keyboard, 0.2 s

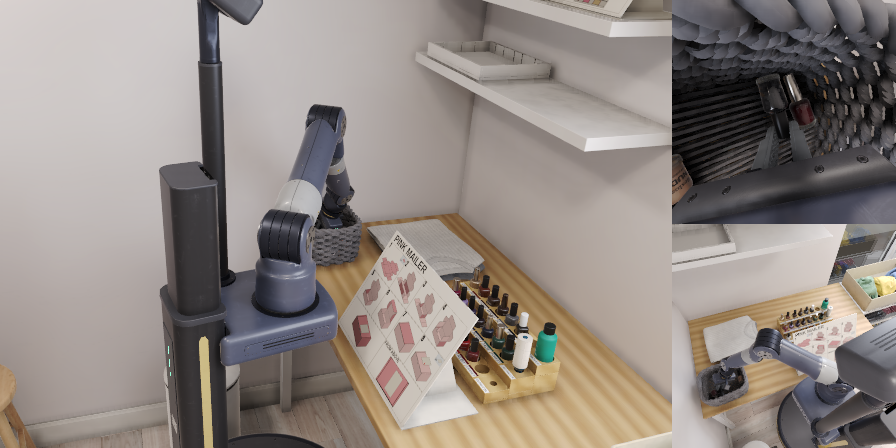R -8 1000 1976, -25 88 39, -38 -46 80, 18. Base. Camera 1034, 2 44 90, 100 -4 0

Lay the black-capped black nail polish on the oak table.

> d4 r11 s1 x6
